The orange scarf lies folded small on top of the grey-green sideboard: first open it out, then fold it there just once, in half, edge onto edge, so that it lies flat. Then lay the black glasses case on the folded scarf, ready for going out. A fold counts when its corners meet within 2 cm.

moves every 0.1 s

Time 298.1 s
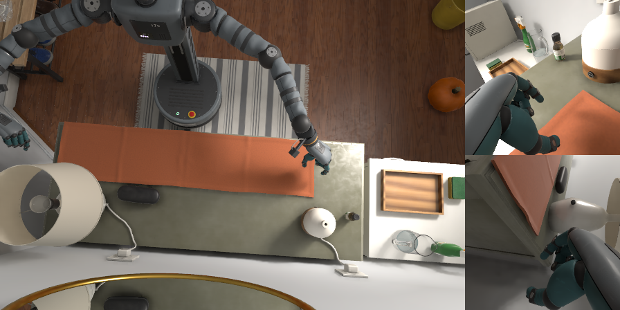C582 R299796297479574437595500468031t515515625i515578625m506544574r490540566l478539559e318767389 L574803274496591458410515541038t515490625i515417626m506456574r490460566l479461560e529764367

L501503502493488511500t500500499i500502500
L501503502493488511500t501500500
L502502503493488510500t501493499i501507499m500500499r500500499l500500499
L501502502494490509500t500498500i500502500m500501500r500500499l501500500
L501502502495492507500t500495500i500505500m500501500
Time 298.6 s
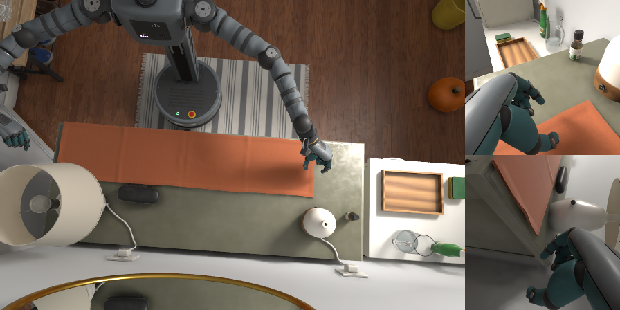C582 R300796297479574437595500468031t515515625i515578625m506544574r490540566l478539559e318767389 L575804273489583445402499519031t515485624i515423625m506456574r490460566l479461559e529765367

Lt499500500i500499500m500500501r500500501
Li500499500
L499500502500500500500t500501500
hold
L500502502
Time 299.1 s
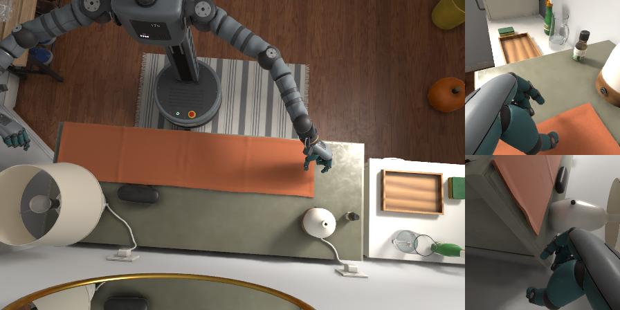C582 R299796297479574437595500468031t515515625i515578625m506544574r490540566l478539559e318767389 L576804273488581443401497515031t515485624i515422625m506457575r490460566l479461560e529765367

L500510503500500501500
L499518504
L499519503
L500515503t500498500i500501500m500500499
L499509502t500499500
